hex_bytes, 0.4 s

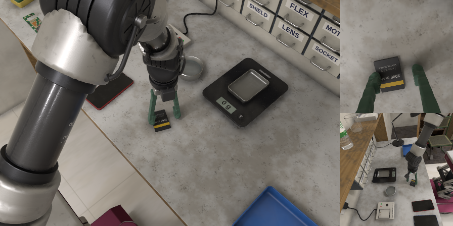R -15 787 501, 0 100 0, 96 0 29, 58. Camera 808, 0 84 54, 100 0 0

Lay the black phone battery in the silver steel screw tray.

80A7DA7B47F97FB801665
